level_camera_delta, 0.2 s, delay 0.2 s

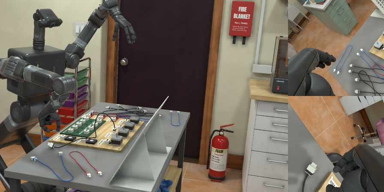R -357 561 1533, 22 94 28, -98 20 9, 15, tips 15 26 124, 15 68 125, 7 44 74, -10 40 66, -21 39 59. L -110 237 2133, 0 100 0, -81 0 58, 96, tips 15 12 123, 21 -106 124, 4 -106 125, -13 -107 122, -28 -104 102. Base. Camera 1498, 1 25 97, 100 -5 0

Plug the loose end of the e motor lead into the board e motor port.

R504502462492431493500t500500500i500500500m500500500r500500500l500500500 L499499500500500500500 B500500500
